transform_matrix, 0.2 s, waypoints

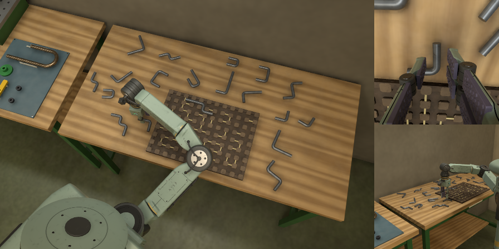R 601 293 50, 1 0 -100, 90 44 1, 29. Base. Camera 295 -263 1332, 29 27 -92, 63 -78 -3
matrix: -0.440 0.898 0.006 0.601 0.898 0.440 0.001 0.293 -0.002 0.006 -1.000 0.050; gripper: 0.029
base: 0.000 0.000 0.000

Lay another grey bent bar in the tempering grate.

matrix: -0.440 0.898 0.005 0.602 0.898 0.440 0.002 0.292 -0.001 0.005 -1.000 0.048
